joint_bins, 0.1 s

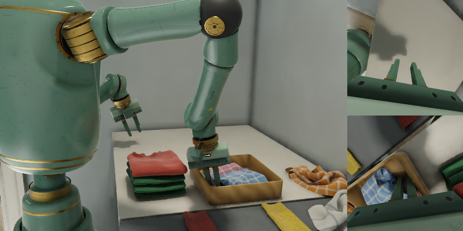R joints -58 121 10 123 57 -46 49, 336 -399 821, 16 -13 -98, -70 68 -20, 10. L joints 9 6 -37 128 48 -139 -19, 360 92 862, 35 -2 -94, 89 -30 34, 30. Torso joints 345. Base. Camera -233 -977 1222, 58 78 -24, 81 -59 1

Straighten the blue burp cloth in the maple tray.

128 128 129 128 127 127 129 26 128 128 128 128 128 128 128 70 128 128 128 128
